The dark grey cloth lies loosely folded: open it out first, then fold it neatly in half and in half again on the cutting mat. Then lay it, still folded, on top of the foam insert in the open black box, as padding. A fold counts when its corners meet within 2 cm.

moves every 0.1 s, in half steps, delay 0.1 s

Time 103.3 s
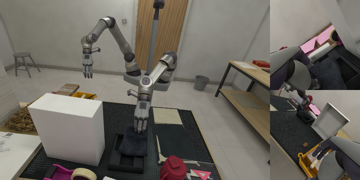C530 R421616494501600500518500402060t516513637i526589638m505590638r485590633 L511638378498597478510522597004t511468638i522449637m506444639r488449632

L500512497
hold
hold
L501500501t509458483i498519490
L501498504t507471490i500505497m500503496r499492502
L501496504t506497498i502482503m500485500r498478503
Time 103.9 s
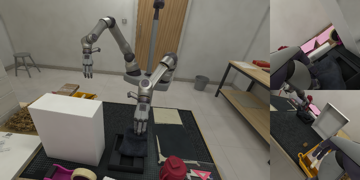C530 R421616494501600500518500402060t516513637i526589638m506590638r485590633 L511641378497597476510524597005t511468638i522449637m506444639r488449632

L500496506501500499500t505517499i503464502m500466501r497467502
L500498506t505524499i503467499m500474498r498473500
L500498506t502523500i502478498m500484497r499487499
L500498506t500509500i501492499m500494498r499491499
L500498506503500500500t499501501i500499500m500497500
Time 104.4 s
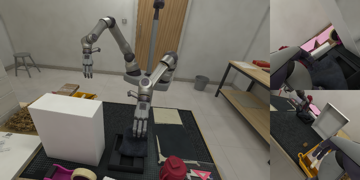C530 R421616494501600500518500402060t516513637i526589638m506590638r485590633 L511640380498597477510523597060t517488636i526410638m505412638r485415634

L501498504t499498500m500499500
L500492506
L500474514501500499500t500499500
L501458527
L503458542
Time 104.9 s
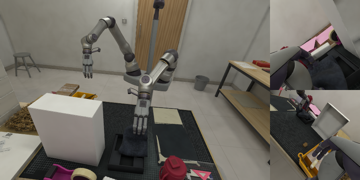C530 R421616494501600500518500402060t516513637i526589638m506590638r485590633 L511635382498598478510522597060t516487637i526410638m505410638r485410634

L505470554499498501500
L504486564496496501500
L503498568494496500500
L503502565494496500500
L505502557494496500500
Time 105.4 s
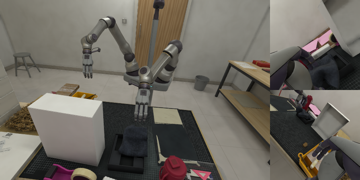C530 R421616494501600500518500402060t516513637i526589638m505590638r485590633 L512630400498596473507527596060t516487637i526410638m505410638r485410634

L504504547494498500500
L501502535497498500500
L500502520
L501500507
L501500501500500500500
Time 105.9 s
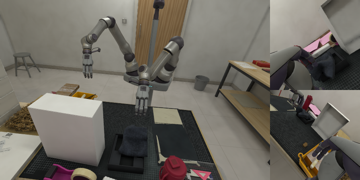C530 R421616494501600500518500402060t516513637i526589638m506590638r485590633 L513630408499595470506530595060t516487637i526410638m505410638r485410634

L500500500
hold
L500504497497500500500t500498500i500503500m500503500r500503500
L503518489486500500500t500495500i500505500m500505500r500505500
L504534482473500501500r500505500
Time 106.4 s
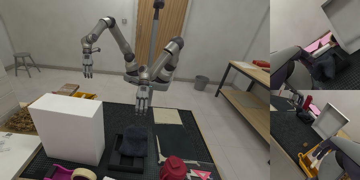C530 R421616494501600500518500402060t516513637i526589638m505590638r485590633 L513631407499595468506533594057t516486637i526412638m505412638r485411634

L501540479465500504500t500496500i500505500m500504500r500505500
L501540479463500503500t500497500i500502500m500501500
L503538477463500503500t501486498i499508499m500504499
L501532476465500504500t500499500i500501500m500501500
L499530465475500503500t500502500
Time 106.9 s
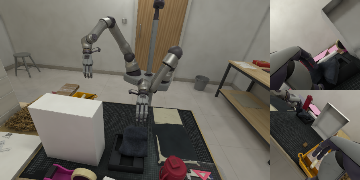C530 R421616494501600500518500402060t516513637i526589638m506590638r485590633 L514640400497579439505561579040t517475636i525420638m505418637r485417634

L499528456482500501500
L499518459487500501500
L499512467492500500500
L499506482
hold
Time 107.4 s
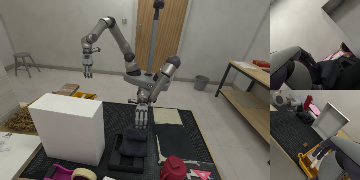C530 R421616494501600500518500402060t516513637i526589638m506590638r485590633 L513645390496570429504571570046t517480637i525418638m505417638r485417634

hold
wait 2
L499506493493500501500t500501500i500498500m500499500r500499500
L497514486489502503500t500505500i501495500m500495500r500495500
L497514480492502503500
L496508479494500500500
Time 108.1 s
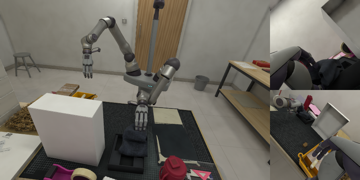C530 R421616494501600500518500402060t516513637i526589638m505590638r485590633 L513647388495567426504574567049t516481637i525416638m506416638r485415634

L496504479496500499500
L499498479497500500500
L500490486499500501500
L499484493
hold
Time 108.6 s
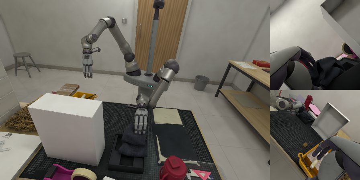C530 R421616494501600500518500402060t516513637i526589638m505590638r485590633 L512647383495564424504577564055t516484637i526413638m505413638r485412634

L500496500
hold
hold
L506498503503500500500t500496500i500503500m500502500r500503500
L510496504504500499500t500494500i500505500m500505500r500505500
